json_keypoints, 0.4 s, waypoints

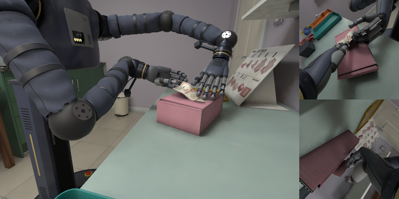R 481 35 909, 85 -51 -13, 47 84 -27, 36, tips 4 8 123, 22 49 122, 4 68 125, -13 65 122, -28 68 109. L 577 95 877, -10 12 -99, 27 96 9, 30, tips 56 -104 74, 27 -143 96, 5 -154 101, -18 -145 98, -40 -123 85. Base. Camera 496 -507 1011, -22 94 -27, 97 24 1
{"right": {"points": [378.6, 96.4, 924.9, 467.6, 11.6, 916.7, 493.5, 58.6, 901.8], "thumb": [3.8, 7.7, 122.7], "index": [21.6, 49.0, 122.0], "middle": [3.7, 67.9, 125.2], "ring": [-13.0, 65.1, 121.5], "little": [-27.8, 67.6, 109.5]}, "left": {"points": [589.4, 79.9, 995.7, 583.9, 118.7, 879.6, 570.1, 70.7, 875.0], "thumb": [55.9, -103.5, 74.4], "index": [26.6, -143.5, 96.5], "middle": [4.9, -153.7, 101.0], "ring": [-17.9, -145.2, 97.6], "little": [-40.1, -122.9, 85.2]}, "base": [0.0, 0.0, 0.000]}

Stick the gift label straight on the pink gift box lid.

{"right": {"points": [370.3, 101.1, 924.6, 460.5, 18.3, 916.2, 484.3, 61.6, 902.4], "thumb": [4.0, 6.9, 122.7], "index": [19.3, 41.9, 119.6], "middle": [3.7, 67.2, 124.9], "ring": [-12.9, 65.0, 121.4], "little": [-27.6, 67.8, 109.4]}, "left": {"points": [589.1, 78.0, 990.7, 581.8, 113.4, 875.0, 572.2, 80.1, 870.7], "thumb": [55.6, -104.1, 75.0], "index": [26.4, -143.1, 96.7], "middle": [3.9, -143.7, 111.5], "ring": [-18.4, -144.7, 97.7], "little": [-40.0, -123.0, 84.7]}, "base": [0.2, 0.0, 0.000]}
